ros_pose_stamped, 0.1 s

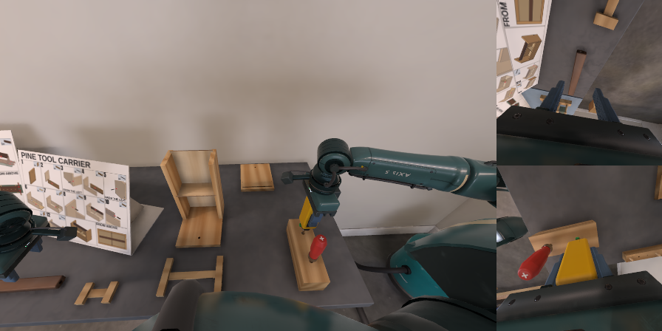R 338 -280 170, 0 0 -100, 97 -25 0, 42. L 429 429 160, 11 46 -88, -97 22 0, 55. Base. Head -17 40. Camera 111 -25 601, 73 -23 -64, -30 -96 0
right_pose: {position: {x: 0.3377, y: -0.2802, z: 0.1704}, orientation: {x: -0.792, y: -0.611, z: -0.002, w: 0.002}}
right_gripper: {position: 0.0418}
left_pose: {position: {x: 0.4292, y: 0.4295, z: 0.1604}, orientation: {x: -0.604, y: 0.759, z: 0.151, w: 0.192}}
left_gripper: {position: 0.0547}
base: {forward: 0.0000, left: 0.0000, turn_left: 0.000}
head: {pan: -0.300, tilt: 0.700}

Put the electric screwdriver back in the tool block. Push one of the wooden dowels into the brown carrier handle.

right_pose: {position: {x: 0.3377, y: -0.2802, z: 0.1664}, orientation: {x: -0.792, y: -0.611, z: -0.002, w: 0.001}}
right_gripper: {position: 0.0320}
left_pose: {position: {x: 0.4291, y: 0.4296, z: 0.1604}, orientation: {x: -0.604, y: 0.759, z: 0.151, w: 0.192}}
base: {forward: -0.0003, left: 0.0000, turn_left: 0.000}
head: {pan: -0.297, tilt: 0.699}
